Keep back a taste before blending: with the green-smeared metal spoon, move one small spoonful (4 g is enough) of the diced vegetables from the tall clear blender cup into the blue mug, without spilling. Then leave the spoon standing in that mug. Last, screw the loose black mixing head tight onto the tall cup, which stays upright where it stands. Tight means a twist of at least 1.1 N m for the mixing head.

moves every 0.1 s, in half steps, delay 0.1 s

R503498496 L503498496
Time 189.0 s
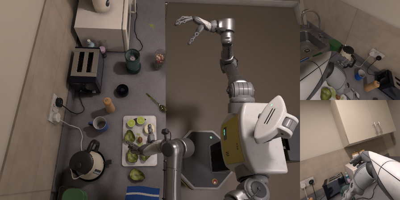C569 R555730436421543456440462571104t509490633i525612635m507613635r489613631e644801430 L497738299460560569573475564104t509510633i525388635m506387635r489387631e535713197

hold
Rr500489501
Rr499455493
Ri501500500r499437468
Rr500447443
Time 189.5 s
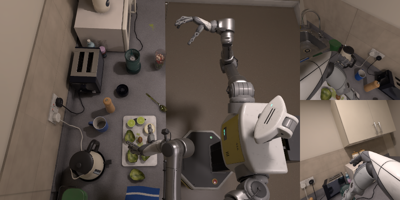C569 R555730436421543456440462571104t509490633i525612635m507613635r488581629e644801430 L497738299460561569573475564104t509510633i525388635m506387635r489387631e535713197

Rr500476450
Rr501496473
hold
hold
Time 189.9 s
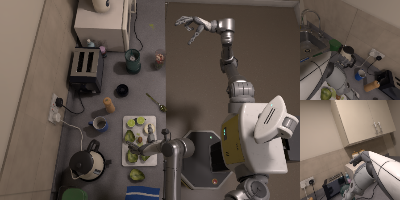C569 R555730436421543456440462571104t509490633i526612635m507613635r488543572e644801430 L497738299460561569573475564104t509510633i525388635m506387635r489387631e535713197

R502494498r501500499 L502496498
R502486498e498488500 L502486498e498490502
R502474498e498476500 L502474498e498476502
R505462497e498464500 L505464497e500464502
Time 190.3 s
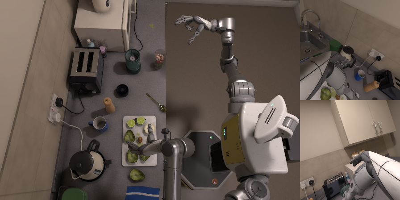C569 R555728436421543456440462571104t509490633i526612635m507613635r489543571e644800430 L497736299460560569573475564104t509510633i525388635m506387635r489387631e535712197

R505452497e497456504 L505454497e500460502
R503444496e497448508 L503444496e500454502
R502448498e497452504 L502448498e500456502
R502452498e498456502 L502454498e500456502
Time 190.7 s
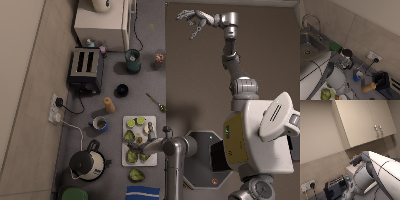C569 R555718436421543456440462571104t509490633i526612635m507613635r490543571e643790431 L497726299460560569573475564104t509510633i525388635m506387635r489387631e535704197

R502454498e498458500 L502456498e500458502
R503456496e500458500 L503456496e500458500
R503458496e500462498 L503458496e498462500
R503458496e498460498 L503458496e498462502
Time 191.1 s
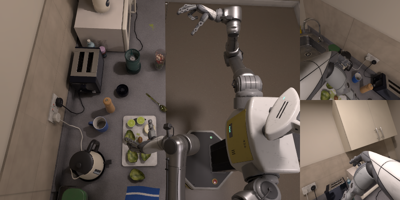C569 R555709436421543456440462571104t509490633i526612635m507613635r490543571e643781431 L497717299460561569573475564104t509510633i525388635m506387635r489387631e535694197

R503454496e498456500 L502454498e500458502
R504452499e498456502 L502454498e500456502
R504456499e498458500 L504456499e500458502
R503456496e498458500 L505456497e500460500
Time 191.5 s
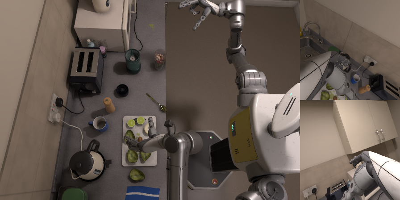C569 R555699436421543456440462571104t509490633i526612635m507613635r490543571e643771431 L497707299460561569573475564104t509510633i525388635m506387635r489387631e535685197

R503456496e498458500 L503456496e500460500
R503456496e498458500 L503458496e500460500
R503456496e498460500 L503458496e498460502
R503460496e499462496 L503462496e498462502
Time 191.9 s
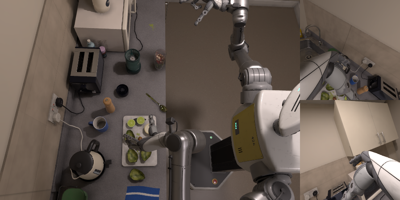C569 R555690436421543456440462571104t509490633i526612635m507613635r490543571e643762431 L497698299460560569573475564104t509510633i525388635m506387635r489387631e535676197

R504468499e502470490 L502470498e498466502
R504480499e501482494 L502480498
hold
hold
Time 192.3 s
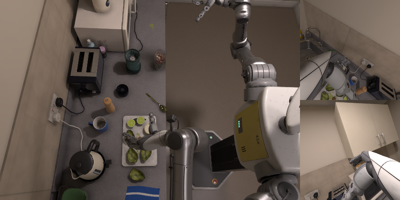C569 R555685436421543456440462571104t509490633i526612635m507613635r490543571e644756430 L497693299460561569573475564104t509510633i525388635m506387635r489387631e535668197

hold
R503496496
hold
R501498496t501504501i500497501m500498500
R488500496500500498500t501508501i500494501m500494500 L505498497
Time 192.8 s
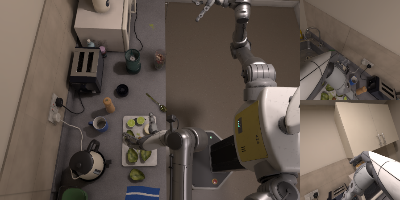C569 R555685436421543456440462571104t509490633i526612635m507613635r490543571e644756430 L497693299460561569573475564104t509510633i525388635m506387635r489387631e535668197

R470506495501500494500t502510500i500491500m500491500
R448514496502500490500t502510500i500490500m500490500
R426520496504500486500t502510500i500491499m500489500
R404526495505500483500t502510500i500491500m500489500
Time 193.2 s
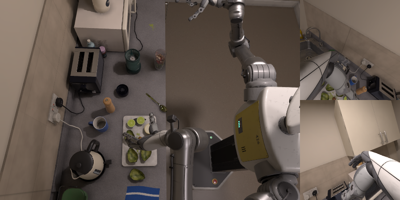C569 R546688436424548456438465570083t511502634i526600636m506602635r490543571e641754432 L498693299460560569573475564104t509510633i525388635m506387635r489387631e535668197

R390534493507502479500t502510500i500490500m500489500
R382542491512502476500t502510500i500490500m500489500
R382550489518504477500t502510500i500489500m500489500
R386558490526504476500t502510500i500489500m500489500
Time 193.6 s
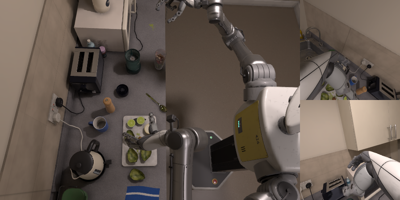C569 R522697435433563460432471568057t513515634i526588636m506588635r490543571e631745439 L497693299460561569573475564104t509510633i525388635m506387635r489387631e535668197

R392564491534504477500t501509500i500489500m500489500
R402570491542502478500t501509500i500494500m500495500
R413576488550498482500t500502500i500494500m500495500
R428580484557492485500t500502500m500496500
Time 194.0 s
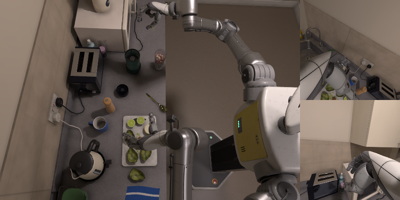C569 R499713435446582480428467561034t515526634i526576636m506577635r490543571e618734444 L497693299460561569573475564104t509510633i525388635m506387635r489387631e535668197

R441584476561484485500i500498500m500499500
R456588469561476487500t501510498i499495498m500496498r500500499
R470590459558468491500t500501500i500499500m500499500r499500500
R484594447552460492500t500501500i500499500m500499500
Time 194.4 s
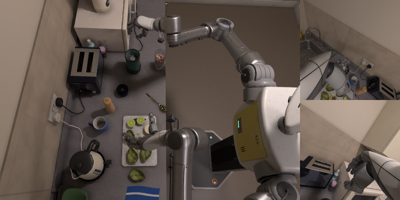C569 R487732431456589512417454532025t515531633i525571635m506572634r490543571e610732444 L497693299460561569573475564104t509510633i525388635m506387635r489387631e535668197

R497596433544454491500t500506498i500496499m500496499r500500498
R508596422534450491500t500499500i500501500m501500500r500500501
R517594416524448490500m500501501
R526592413514450488500t499495502
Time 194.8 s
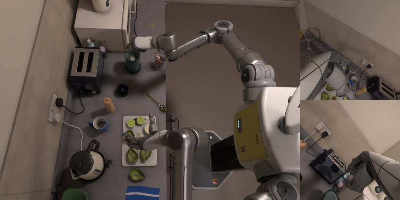C569 R487752417456586524410457489023t516532633i525570635m507571634r489543571e611735443 L497693299460561569573475564104t509510633i525388635m506387635r489387631e535668197

R533592410506452487500
R539590407500456486500
R545586408495458481500
R549582411489460478500
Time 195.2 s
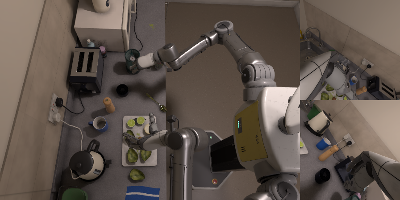C569 R493773398458590514416467458028t515528634i525572635m506572636r489543572e614736443 L497693299460561569573475564104t509510633i525388635m506387635r489387631e535668197

R554582413486464473500
R561580423487468470500
R564576431485472465500
R566570442488476462500
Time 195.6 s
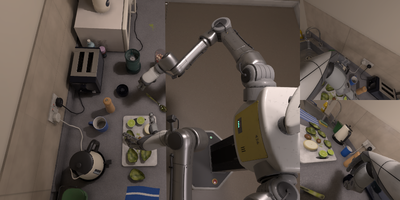C569 R505791381475597498423479439028t515528634i525572635m506573636r489543572e610732444 L497693299460561569573475564104t509510633i525388635m506387635r489387631e535668197

R565564450490480460500
R556552464493484465500
R547538475495488471500
R535524483495492479500
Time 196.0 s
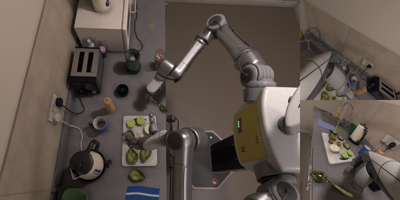C569 R518804372502600490428495430028t515528634i525572635m506573636r489543572e602726444 L497693299460561569573475564104t509510633i525388635m506387635r489387631e535668197

R524514490498496486500
R513506494
hold
hold
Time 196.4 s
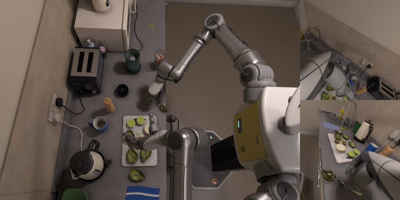C569 R523807370511599489430500429028t515528634i525572635m506573636r489543572e599725444 L497693299460561569573475564104t509510633i525388635m506387635r489387631e535668197

R503498496
hold
R503502496500498500500
R502512498
R502524500
R502536502
